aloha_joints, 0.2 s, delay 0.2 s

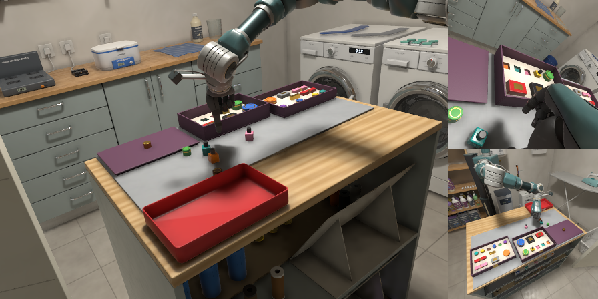R joints 104 55 -126 99 -116 93 -45, 520 -383 91, 0 -6 -100, 2 -100 6, 37, tips 15 11 124, 15 83 125, 6 44 74, -10 41 66, -21 39 60. Torso joints 726. Base. Camera 514 498 449, 0 -89 -45, -99 6 -10
[1.817, 0.965, -2.196, 1.723, -2.021, 1.616, -0.784, 0.38, 0.015, 0.011, 0.124, 0.015, 0.083, 0.125, 0.006, 0.044, 0.074, -0.010, 0.041, 0.066, -0.021, 0.039, 0.060, 0.726, 0.000, 0.000, 0.000]

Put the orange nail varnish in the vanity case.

[1.767, 0.927, -2.164, 1.813, -2.157, 1.542, -0.887, 0.39, 0.015, 0.011, 0.124, 0.015, 0.083, 0.125, 0.006, 0.044, 0.074, -0.010, 0.041, 0.066, -0.021, 0.038, 0.059, 0.725, 0.000, 0.000, 0.000]
